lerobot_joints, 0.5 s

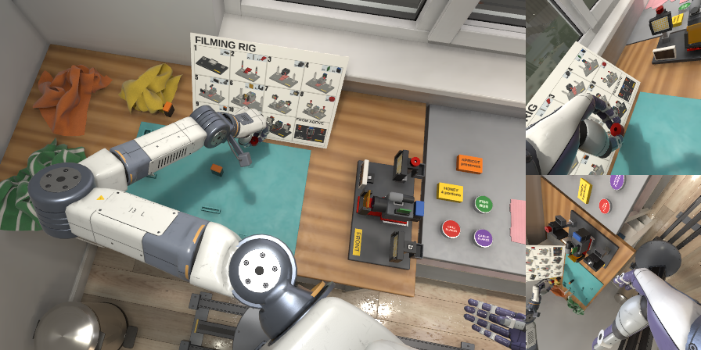R joints 38 64 -59 111 -58 65 -100, 365 -130 278, -47 88 4, 19 15 -97, 96, tips 15 -12 123, 21 106 124, 4 106 125, -13 107 122, -28 104 102. L joints 97 121 -127 117 74 -27 -4, 300 514 170, 0 -1 -100, -100 6 0, 16, tips 14 -31 124, 24 -63 125, 6 -62 125, -10 -43 56, -22 -42 51. Torso joints 903. Base. Camera 38 188 1139, 21 23 -95, 74 -68 0
{"right_j1.pos": 38.1, "right_j2.pos": 64.2, "right_j3.pos": -58.5, "right_j4.pos": 111.1, "right_j5.pos": -58.4, "right_j6.pos": 65.3, "right_j7.pos": -99.6, "right_grip.pos": 100, "right_thumb_x.pos": 15.0, "right_thumb_y.pos": -12.0, "right_thumb_z.pos": 123.1, "right_index_x.pos": 21.1, "right_index_y.pos": 105.7, "right_index_z.pos": 124.2, "right_middle_x.pos": 4.0, "right_middle_y.pos": 106.2, "right_middle_z.pos": 125.3, "right_ring_x.pos": -12.5, "right_ring_y.pos": 106.7, "right_ring_z.pos": 121.6, "right_little_x.pos": -28.1, "right_little_y.pos": 104.4, "right_little_z.pos": 102.2, "left_j1.pos": 96.7, "left_j2.pos": 120.7, "left_j3.pos": -127.5, "left_j4.pos": 116.7, "left_j5.pos": 74.2, "left_j6.pos": -26.9, "left_j7.pos": -3.9, "left_grip.pos": 17, "left_thumb_x.pos": 14.4, "left_thumb_y.pos": -31.0, "left_thumb_z.pos": 124.4, "left_index_x.pos": 24.2, "left_index_y.pos": -62.9, "left_index_z.pos": 125.3, "left_middle_x.pos": 5.8, "left_middle_y.pos": -61.9, "left_middle_z.pos": 125.2, "left_ring_x.pos": -10.1, "left_ring_y.pos": -43.2, "left_ring_z.pos": 55.6, "left_little_x.pos": -22.1, "left_little_y.pos": -42.0, "left_little_z.pos": 50.6, "t1.pos": 902.9, "forward.pos": 0.0, "left.pos": 0.0, "turn_left.pos": 0.0}

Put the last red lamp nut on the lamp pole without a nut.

{"right_j1.pos": 38.1, "right_j2.pos": 64.2, "right_j3.pos": -58.6, "right_j4.pos": 111.0, "right_j5.pos": -58.4, "right_j6.pos": 65.2, "right_j7.pos": -99.7, "right_grip.pos": 100, "right_thumb_x.pos": 14.9, "right_thumb_y.pos": -11.9, "right_thumb_z.pos": 123.1, "right_index_x.pos": 21.1, "right_index_y.pos": 105.6, "right_index_z.pos": 124.2, "right_middle_x.pos": 3.9, "right_middle_y.pos": 106.2, "right_middle_z.pos": 125.3, "right_ring_x.pos": -12.6, "right_ring_y.pos": 106.7, "right_ring_z.pos": 121.6, "right_little_x.pos": -28.1, "right_little_y.pos": 104.4, "right_little_z.pos": 102.2, "left_j1.pos": 98.3, "left_j2.pos": 108.4, "left_j3.pos": -132.1, "left_j4.pos": 124.3, "left_j5.pos": 42.5, "left_j6.pos": -31.1, "left_j7.pos": 38.7, "left_grip.pos": 2, "left_thumb_x.pos": 16.0, "left_thumb_y.pos": -47.2, "left_thumb_z.pos": 119.3, "left_index_x.pos": 22.2, "left_index_y.pos": -54.7, "left_index_z.pos": 122.8, "left_middle_x.pos": 5.6, "left_middle_y.pos": -54.0, "left_middle_z.pos": 122.1, "left_ring_x.pos": -10.2, "left_ring_y.pos": -43.5, "left_ring_z.pos": 55.5, "left_little_x.pos": -21.3, "left_little_y.pos": -41.2, "left_little_z.pos": 51.3, "t1.pos": 903.5, "forward.pos": 0.0, "left.pos": 0.0, "turn_left.pos": 0.0}
